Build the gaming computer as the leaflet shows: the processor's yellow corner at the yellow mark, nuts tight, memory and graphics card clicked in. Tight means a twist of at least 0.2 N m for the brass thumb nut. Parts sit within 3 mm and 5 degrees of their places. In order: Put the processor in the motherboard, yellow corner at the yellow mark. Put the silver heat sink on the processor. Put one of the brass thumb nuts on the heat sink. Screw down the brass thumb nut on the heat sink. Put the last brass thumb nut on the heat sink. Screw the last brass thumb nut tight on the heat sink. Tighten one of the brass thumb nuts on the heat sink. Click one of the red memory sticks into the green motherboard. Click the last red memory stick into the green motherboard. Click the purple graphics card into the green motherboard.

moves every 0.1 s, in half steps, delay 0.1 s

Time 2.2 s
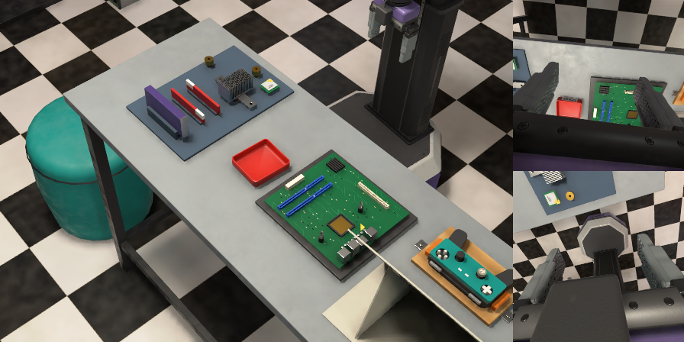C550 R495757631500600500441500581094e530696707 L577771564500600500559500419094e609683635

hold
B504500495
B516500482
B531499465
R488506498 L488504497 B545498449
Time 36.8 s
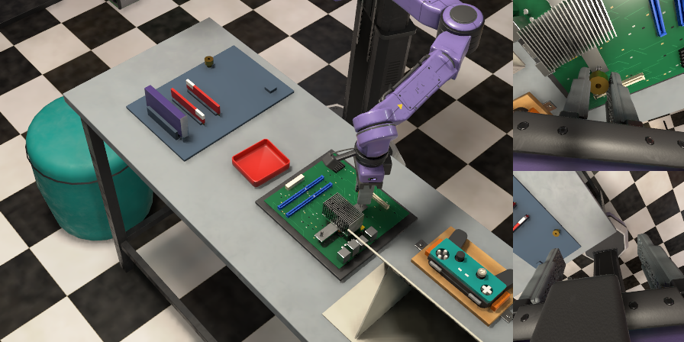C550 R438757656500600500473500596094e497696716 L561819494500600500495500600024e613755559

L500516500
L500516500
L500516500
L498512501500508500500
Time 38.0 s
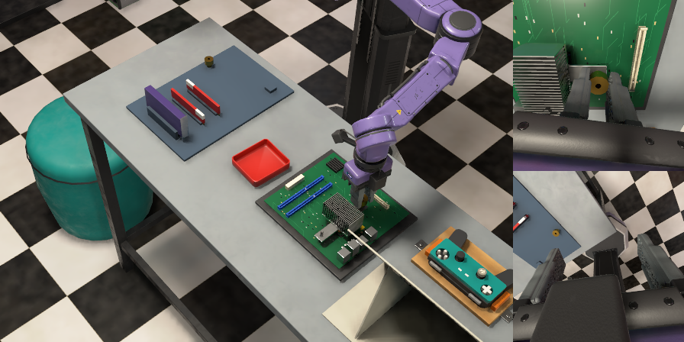C550 R438757656500600500473500596094e497696716 L562823494500600500591500542023e613759560

L502504499500634500500
L502504499500634500500
L502504499500634500500
L502504499498634501500e499522503
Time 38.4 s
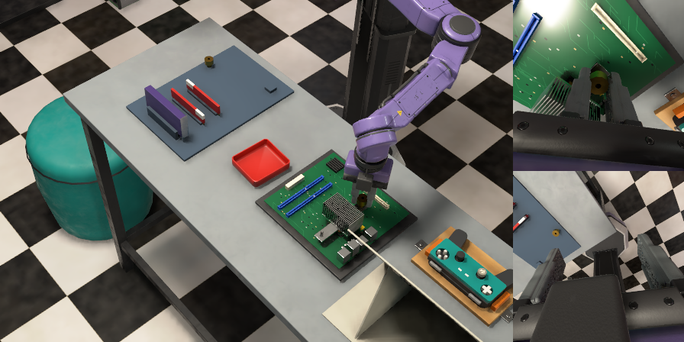C550 R438757656500600500473500596094e497695716 L562823494500600500587500452023e613762560

L500504500498634501500
L499504498500634500500
L499504498500634500500e494520501
L499504498500634500500
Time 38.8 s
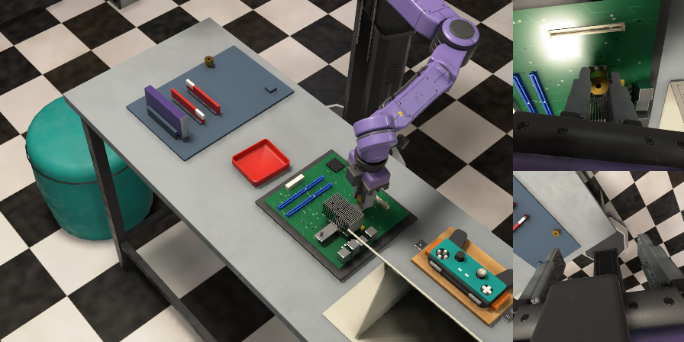C550 R438757656500600500473500596094e497695716 L562823494500600500533500405023e613765561

L499502498498634501500
L499502498498634501500e497522503
L499502498498634501500
L499502498498634501500e492526501
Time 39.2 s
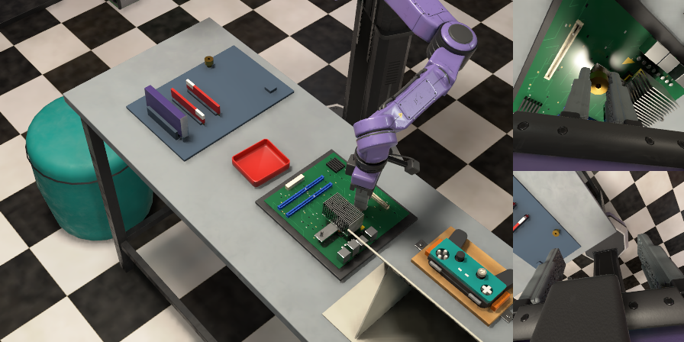C550 R438757656500600500473500596094e497695716 L562823494500600500451500413023e612768561

L497502499498634501500
L497502499498634501500
L498502501498634501500e496522506
L498502501498634501500
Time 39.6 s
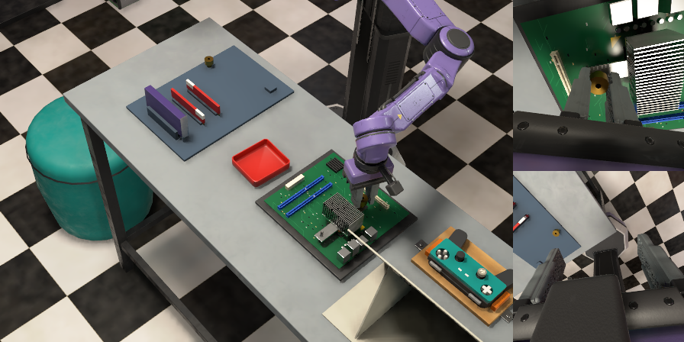C550 R438757656500600500473500596094e497696716 L562823494500600500402500478023e611772561

L498502501498634501500e494526507
L498502501500632500500
L498502501500632500500e491524504
L498502501500626500500
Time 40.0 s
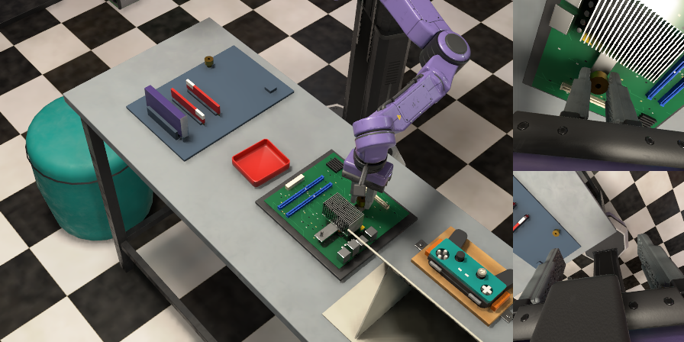C550 R438757656500600500473500596094e497696716 L561823494500600500425500566023e609776562

L500502500500586500500
L500502500500542500500
hold
hold
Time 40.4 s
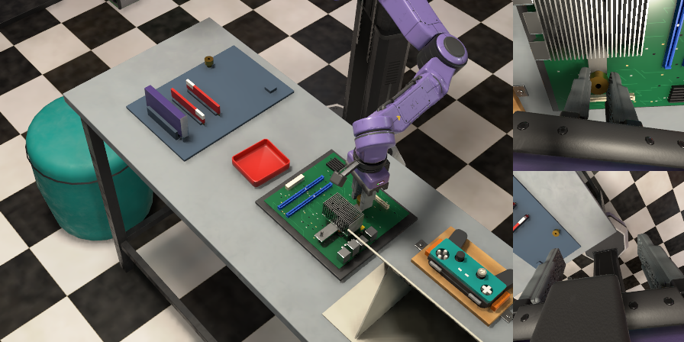C550 R438757656500600500473500596094e497696716 L561823494500600500455500589023e608778562

hold
L500502500500500500515
L500502500500500500509
hold
hold
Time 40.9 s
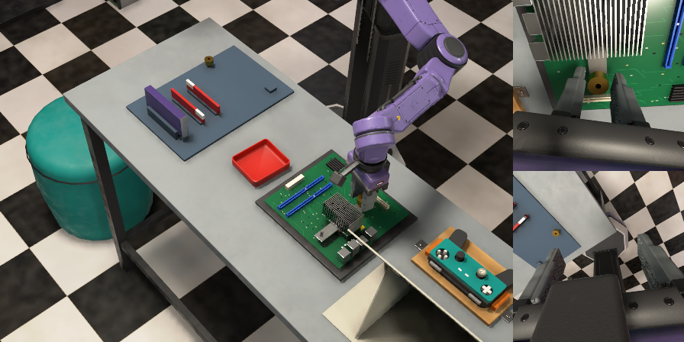C550 R438757656500600500473500596094e497696716 L561823494500600500456500590032e608778562

L500500500500476500500
L500498500500434500500e499496498
L500498500500398500500
L500500500500380500500
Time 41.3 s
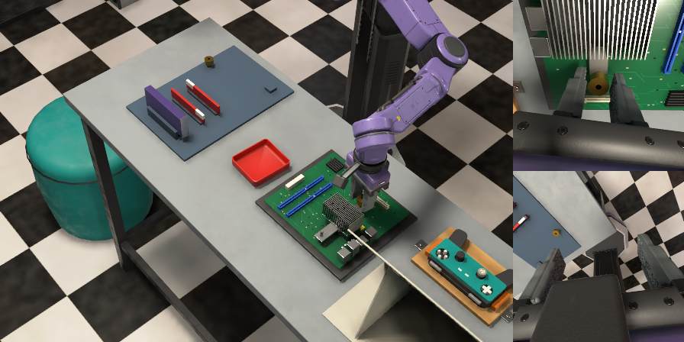C550 R438757656500600500473500596094e497696716 L561823494500600500443500582032e609777562

L502500499500376500500e508484499
L502500499500376500500
L500498500500376500500
L501498502500376500500e508482499
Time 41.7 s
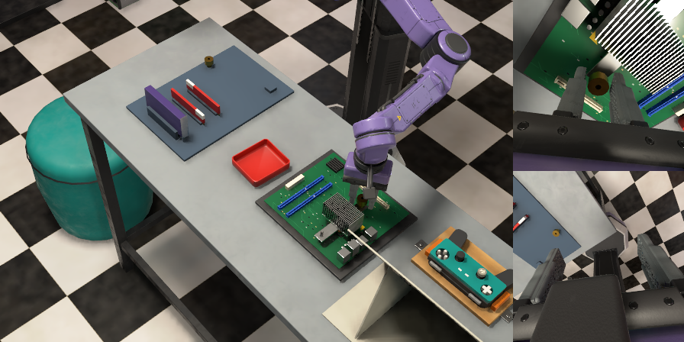C550 R438757656500600500473500596094e497696716 L562823493500600500400500509032e610773562

L501500502500376500500
L503500501500376500500
L501500502500376500500e506484498
L501498502500376500500
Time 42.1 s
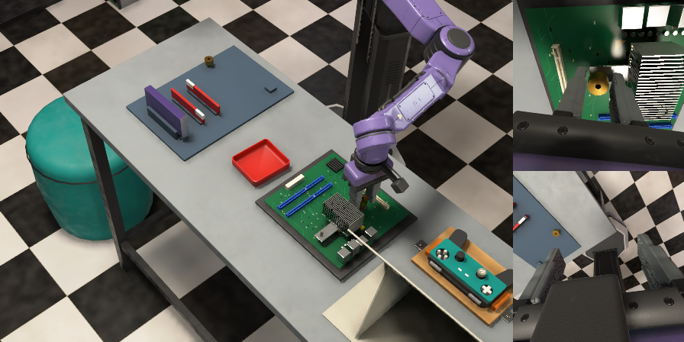C550 R438757656500600500473500596094e497695716 L562823494500600500417500444032e611771562

L499500503500376500500
L500500500500376500500e504484498
L500500500501376502500
L501498502501376502500
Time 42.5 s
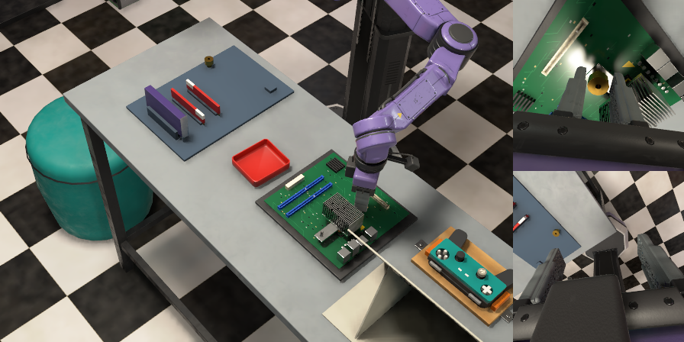C550 R438757656500600500473500596094e497696716 L562823494500600500481500402032e612768561

L501500502502376499500e501486497
L499498503502376499500
L498500501500376500500
L498500501500376500500
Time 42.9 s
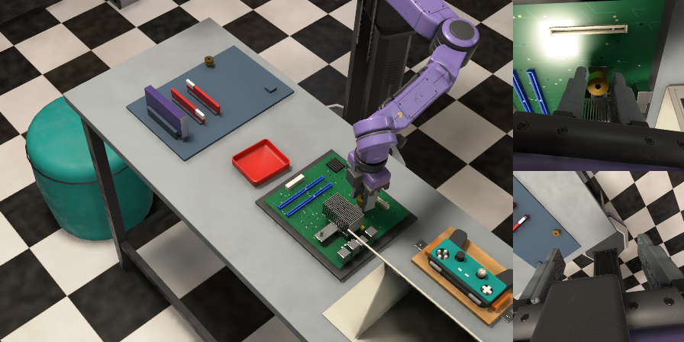C550 R438757656500600500473500596094e497696716 L562823494500600500556500417032e612765561

L501500502500376500500
L500498500501376502500e502488499
L498498501501376502500
L498500501501376502500
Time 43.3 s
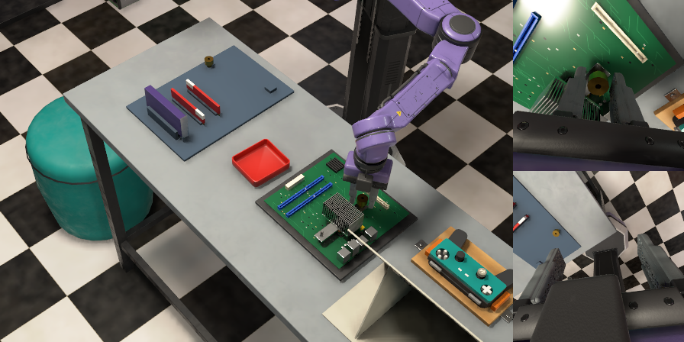C550 R438757656500600500473500596094e497696716 L562823494500600500598500481032e613761560

L498500501500376500500
L500500500500376500500
L500498500500376500500e499490498
L500498500500376500500
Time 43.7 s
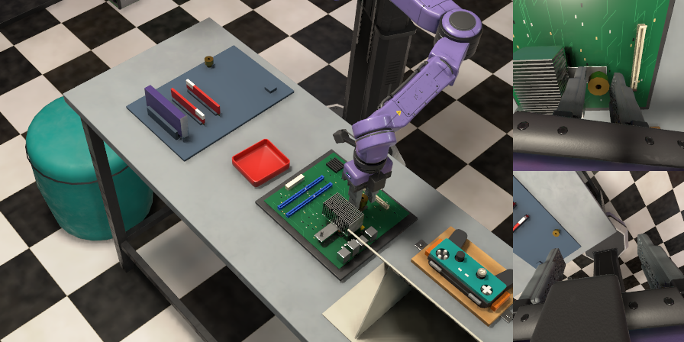C550 R438757656500600500473500596094e497696716 L561823494500600500583500556032e613758560

L500500500500398500500
L500500500500440500500
hold
hold
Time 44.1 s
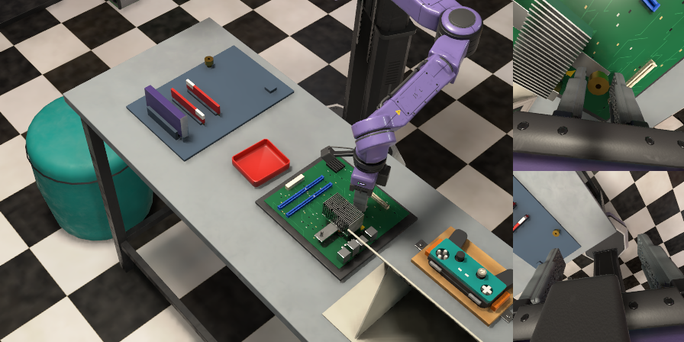C550 R438757656500600500473500596094e497695716 L562823494500600500533500594032e613756559

hold
L500500500500500500487
hold
hold
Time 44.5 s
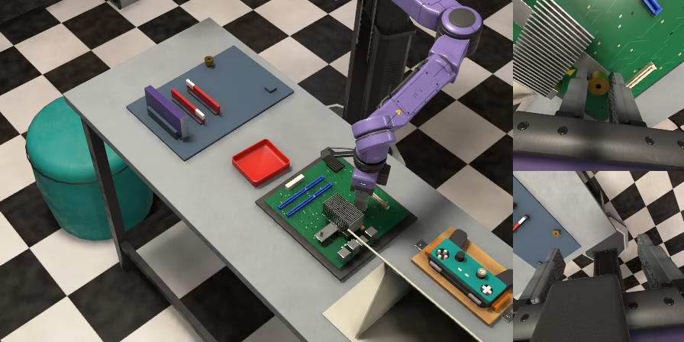C550 R438757656500600500473500596094e497695716 L561823494500600500531500595023e613756559

hold
L500500500500508500495
L500500500500548500500
L500500500500592500500
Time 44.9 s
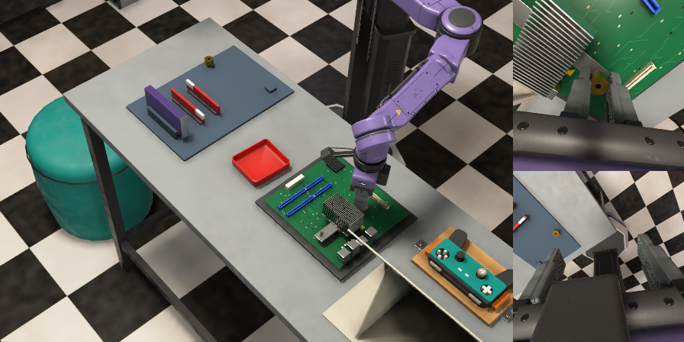C550 R438757656500600500473500596094e497695716 L561823494500600500539500592023e613757560

L500500500500622500500
L501500502500630500500e502520504
L500500500500632500500
L500500500500632500500
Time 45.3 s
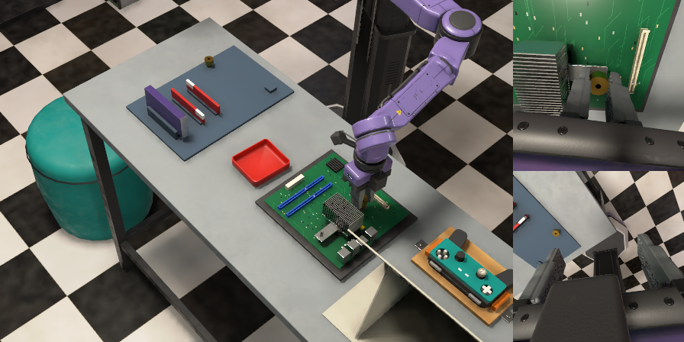C550 R438757656500600500473500596094e497695716 L562823494500600500593500537023e613760560

L500500500500632500500
L500500500500632500500e500522504
L500500500500634500500
L500500500500634500500
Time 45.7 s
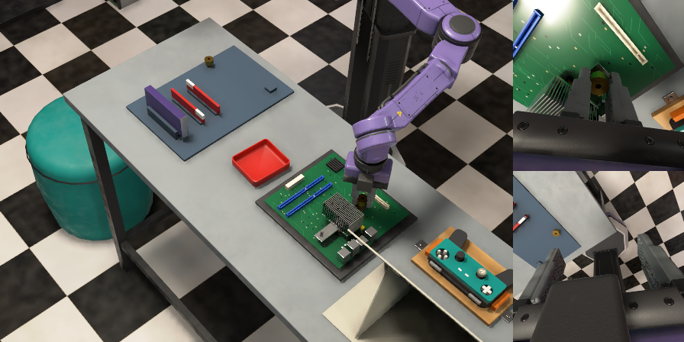C550 R438757656500600500473500596094e497695716 L562823494500600500590500456023e613763560

L502500499498634501500
L500500500498632501500e500520504
L500500500498632501500
L500500500500632500500e494524502
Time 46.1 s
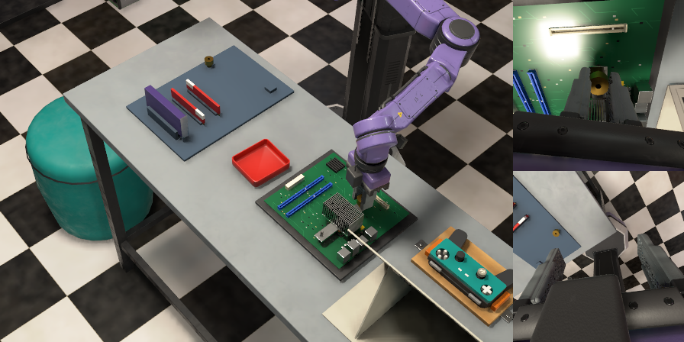C550 R438757656500600500473500596094e497696716 L562823494500600500527500404023e612766561

L499500498500632500500
L499500498498632501500
L499500498498634501500e494522502
L499498498498634501500
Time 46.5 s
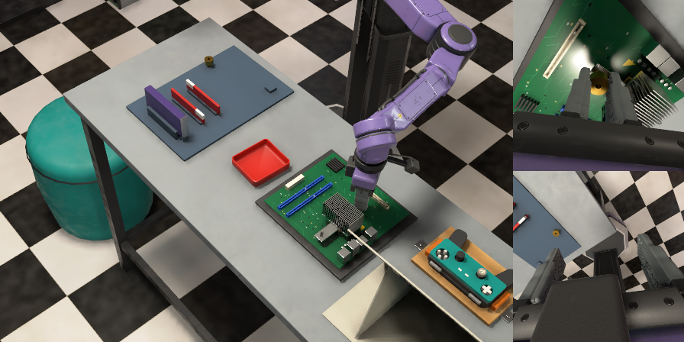C550 R438757656500600500473500596094e497695716 L562823494500600500456500410023e612768561

L499498498498632501500
L499498498498632501500e494518502
L499498498498632501500
L497498499498632501500e493524505
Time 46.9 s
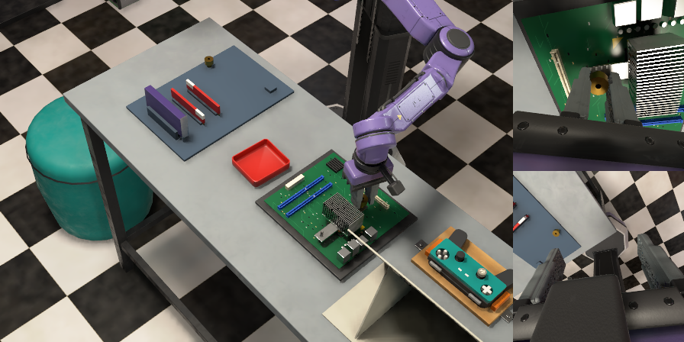C550 R438757656500600500473500596094e497696716 L562823494500600500404500473023e611772561

L498498501498632501500
L498498501498634501500e494524507
L498498501498634501500
L498498501500626500500e491522504
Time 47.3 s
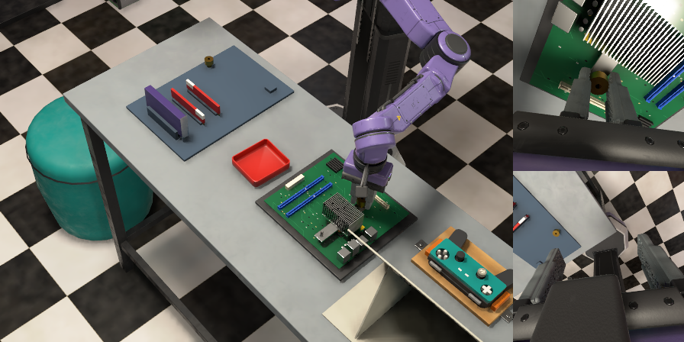C550 R438757656500600500473500596094e497696716 L562823494500600500416500554023e610775562

L498498501500586500500
hold
L500498500
hold
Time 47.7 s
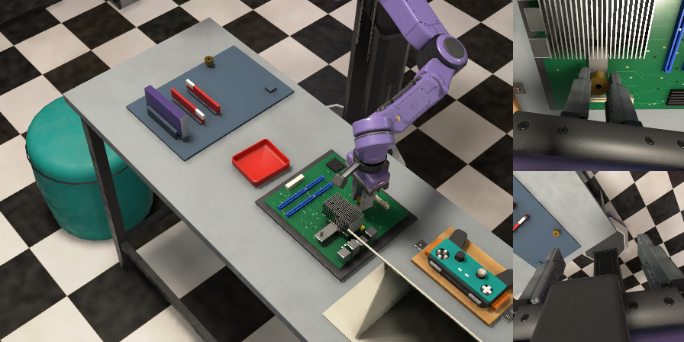C550 R438757656500600500473500596094e497696716 L561823494500600500451500587023e608778563

hold
hold
L500498500500500500514
L500498500500500500509
hold
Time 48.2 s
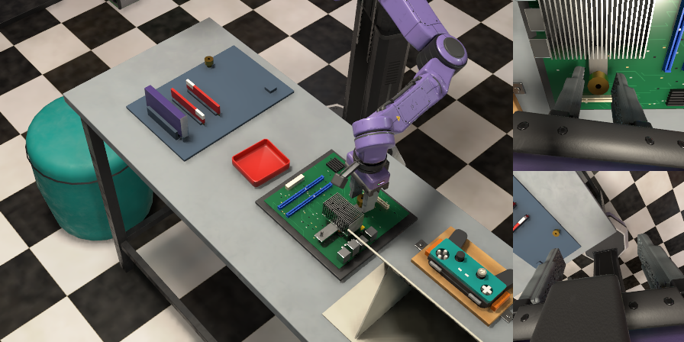C550 R438757656500600500473500596094e497696716 L561823494500600500451500587035e608778563

hold
L500500500500494500500
L500500500500458500500
L500500500500416500500e506488499
L500500500501384502500
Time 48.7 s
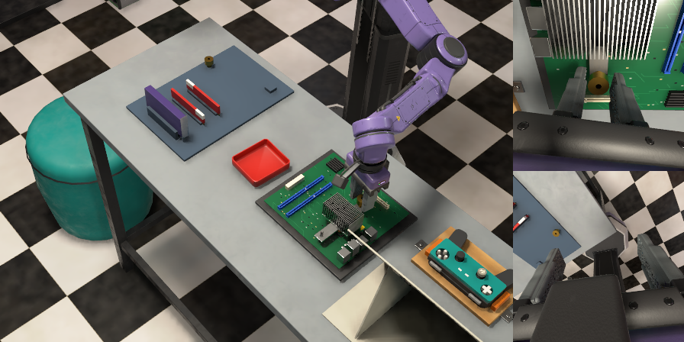C550 R438757656500600500473500596094e497696716 L561823494500600500444500583032e608778562

L501500502501376502500e506488499
L500500500500376500500
L502498499500376500500
L502498499500376500500e507480497
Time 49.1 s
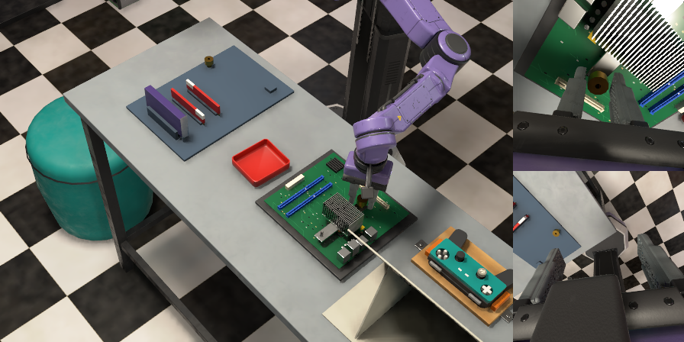C550 R438757656500600500473500596094e497695716 L562823494500600500403500523032e610775562

L503498501500376500500
L501500502500376500500e506486498
L501500502500376500500
L501500502500376500500
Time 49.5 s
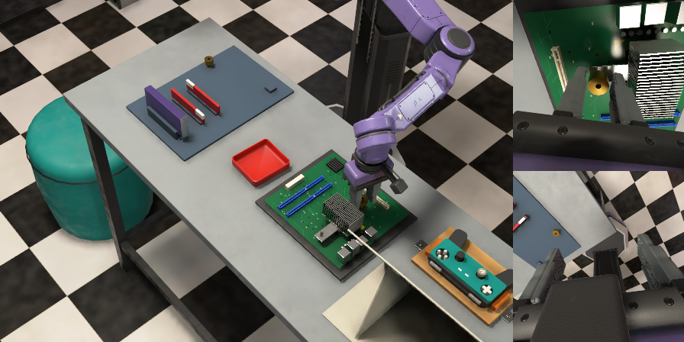C550 R438757656500600500473500596094e497696716 L562823494500600500415500448032e611771562

L501500502502376499500e504482498
L499498503502376499500
L498498501501376502500
L500500500500376500500e504484498
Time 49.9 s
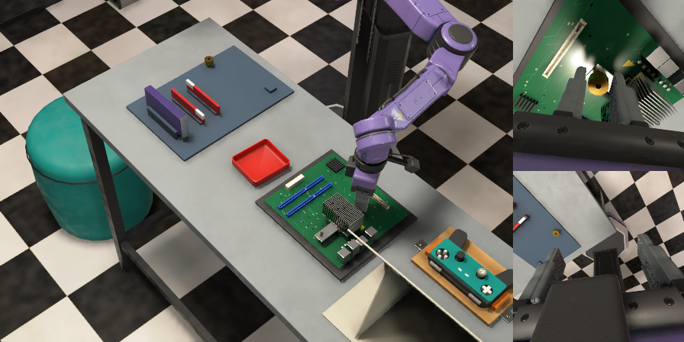C550 R438757656500600500473500596094e497695716 L562823494500600500477500403032e612768561

L501500502500376500500
L501500502500376500500
L499498503500376500500e501488497
L498500501500376500500
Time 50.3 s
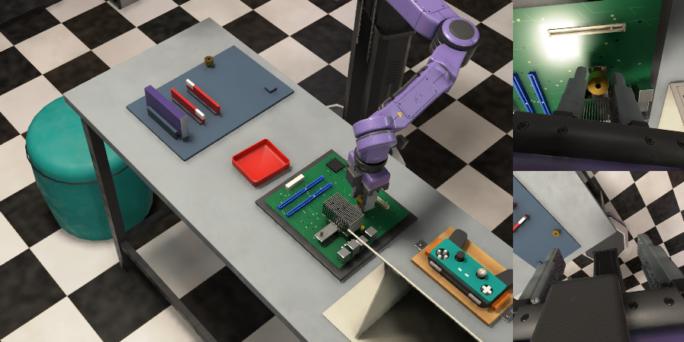C550 R438757656500600500473500596094e497696716 L562823494500600500552500415032e613765561

L498498501501376502500
L500500500501376502500
L500500500501376502500
L498500501500376500500e498486496
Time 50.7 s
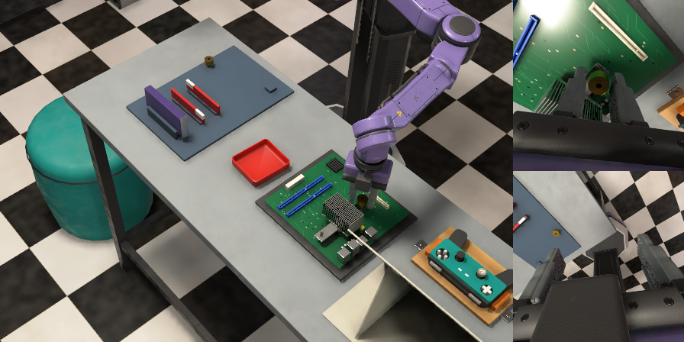C550 R438757656500600500473500596094e497696716 L562823494500600500597500477032e613762560

L498498501500376500500
L498498501500376500500
L500500500500376500500
L500500500500376500500e499488498
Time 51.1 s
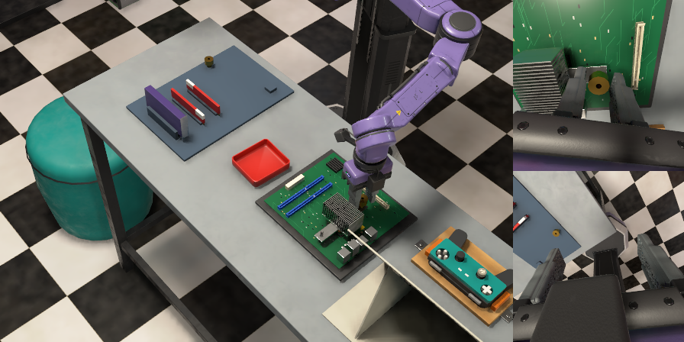C550 R438757656500600500473500596094e497695716 L561823494500600500585500552032e613759560

L500500500501382502500
L500498500501418502500
hold
hold
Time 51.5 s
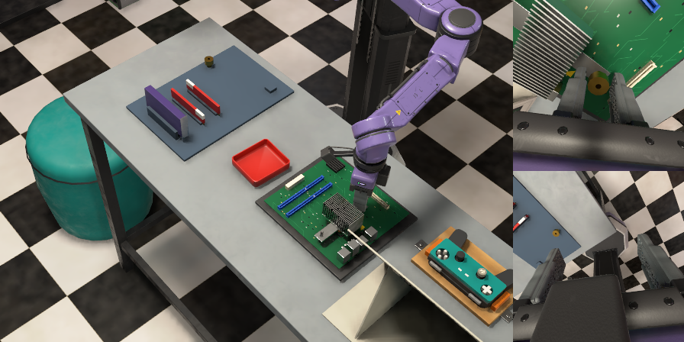C550 R438757656500600500473500596094e497696716 L561823494500600500530500595032e613756559

L500500500
hold
L500500500500500500487
hold
hold
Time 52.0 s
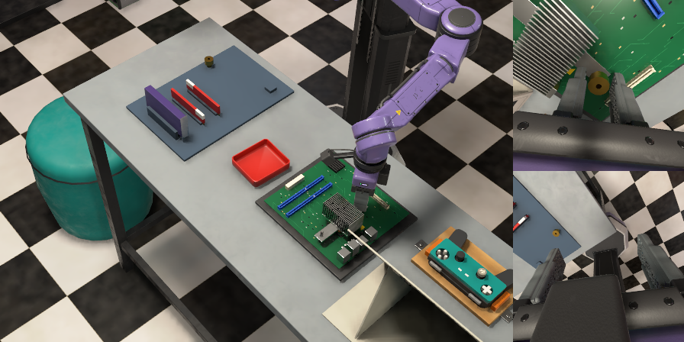C550 R438757656500600500473500596094e497696716 L561823494500600500527500596023e613756559

hold
L500500500500508500495
L500500500500546500500
L500500500500590500500
L500500500500622500500
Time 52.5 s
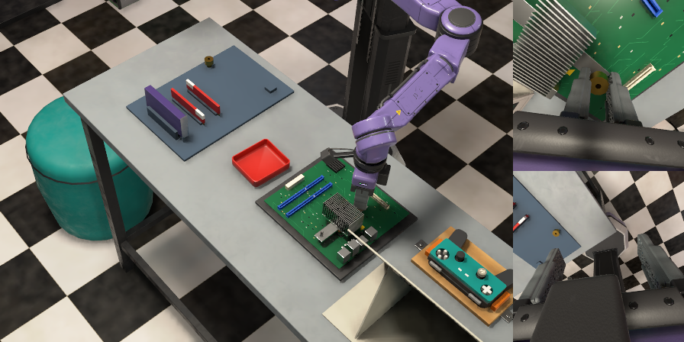C550 R438757656500600500473500596094e497696716 L561823494500600500534500594023e613756559

L500500500498632501500e501518502
L502500499498634501500
L502500499498632501500e502524506
L502500499498632501500
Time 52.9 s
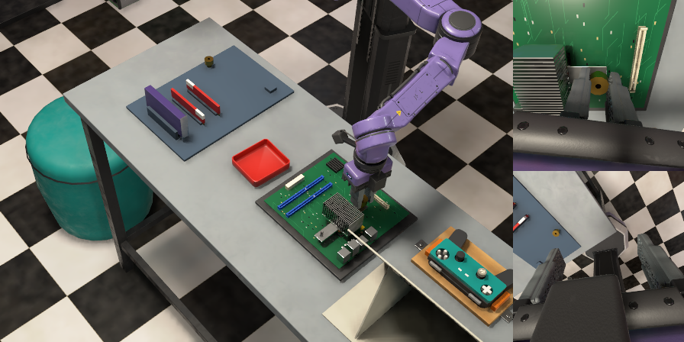C550 R438757656500600500473500596094e497696716 L561823494500600500591500541023e613759560

L502500499498632501500
L500500500498634501500e499522503
L500500500500632500500
L499500498500632500500
